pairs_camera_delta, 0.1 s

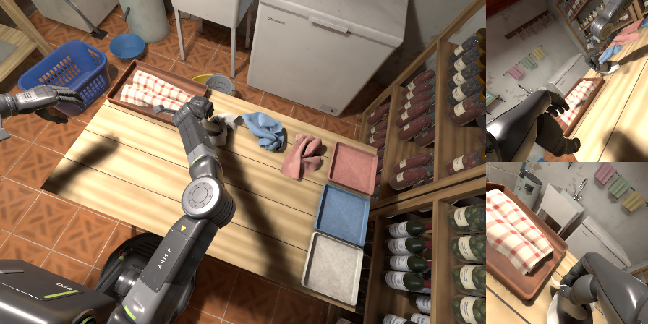R -172 -182 911, -6 27 96, 20 -94 28, 0, tips 14 36 125, 20 49 125, 4 50 127, -13 47 122, -28 49 110. L -546 -158 744, 17 16 97, -75 66 3, 58, tips 15 -10 124, 21 -83 125, 4 -84 125, -13 -84 122, -28 -86 109. Base. Camera 858, 9 -38 -92

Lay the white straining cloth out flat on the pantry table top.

R: position x=+4 y=+1 z=-25 rotation rx=+2.4 ry=-0.5 rz=-1.6 thumb thumb_x=+4 thumb_y=+26 thumb_z=-11 index index_x=+0 index_y=-14 index_z=-6 middle middle_x=+1 middle_y=-8 middle_z=-4 ring ring_x=+0 ring_y=+0 ring_z=+0 little little_x=+0 little_y=+0 little_z=+0 | L: position x=+0 y=+0 z=+0 thumb thumb_x=+0 thumb_y=+1 thumb_z=+0 index index_x=+0 index_y=+0 index_z=+1 middle middle_x=+0 middle_y=+0 middle_z=+0 ring ring_x=+0 ring_y=+0 ring_z=+0 little little_x=+0 little_y=+0 little_z=+0 | base forward=+0 left=+0 turn_left=+0.0
